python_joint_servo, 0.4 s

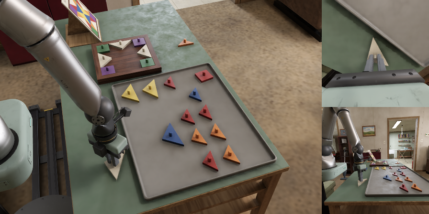R joints 22 27 4 134 -6 19 -53, 380 -113 25, 0 0 -100, 65 -76 0, 11. Torso joints 484. Base. Camera 395 -687 800, 18 68 -71, 95 -29 -5
arm.servo_j([0.388, 0.471, 0.075, 2.341, -0.107, 0.332, -0.925])
arm.gripper.move(0.011)
torso.move(0.484)
base.move(0.000, 0.000, 0.000)

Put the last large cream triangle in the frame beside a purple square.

arm.servo_j([0.402, 0.407, 0.092, 2.342, -0.096, 0.395, -0.933])
arm.gripper.move(0.000)
